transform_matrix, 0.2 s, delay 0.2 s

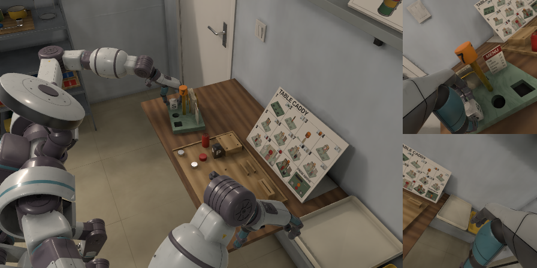R 675 -497 337, 0 0 -100, 100 0 0, 119, tips 21 -14 152, 30 130 154, 6 130 155. L 649 504 63, 6 0 -100, -100 3 -6, 37, tips 20 -25 153, 34 -83 155, 9 -83 155. Camera 386 -908 1122, 21 71 -67, 96 -28 0
right matrix: 0.000 1.000 0.000 0.675 1.000 0.000 0.000 -0.497 0.000 0.000 -1.000 0.337; gripper: 0.119; thumb: 0.021 -0.014 0.152; index: 0.030 0.130 0.154; middle: 0.006 0.130 0.155
left matrix: -0.034 -0.997 0.063 0.649 -0.999 0.034 0.002 0.504 -0.004 -0.063 -0.998 0.063; gripper: 0.037; thumb: 0.020 -0.025 0.153; index: 0.034 -0.083 0.155; middle: 0.009 -0.083 0.155

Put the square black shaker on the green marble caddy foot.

right matrix: 0.001 1.000 -0.001 0.675 1.000 -0.001 0.000 -0.497 0.000 -0.001 -1.000 0.337; thumb: 0.021 -0.013 0.152
left matrix: -0.052 -0.997 0.064 0.650 -0.999 0.053 0.002 0.504 -0.005 -0.064 -0.998 0.118; gripper: 0.051; thumb: 0.021 -0.022 0.153; index: 0.034 -0.093 0.155; middle: 0.009 -0.092 0.155
